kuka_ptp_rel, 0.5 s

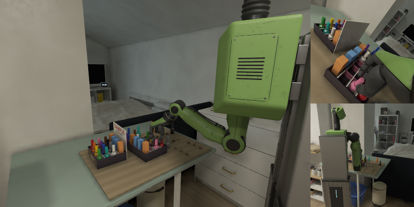R joints -4 4 124 -81 9, 447 -177 920, 3 3 -100, 99 -12 3, 21, tips 15 29 124, 24 65 125, 7 65 125, -10 40 65. Torso joints 794. Base. Camera 41 558 1310, 48 -85 -22, -87 -49 0

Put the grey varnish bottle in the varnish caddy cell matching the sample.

PTP_REL {A1 -0.23, A2 10.79, A3 3.11, A4 -6.33, A5 18.62}
GRIP(30.7)
SET_thumb({thumb_x -0.1, thumb_y -4.7, thumb_z 0.0})
SET_index({index_x 0.0, index_y 5.6, index_z 0.0})
SET_middle({middle_x 0.0, middle_y 4.9, middle_z 0.0})
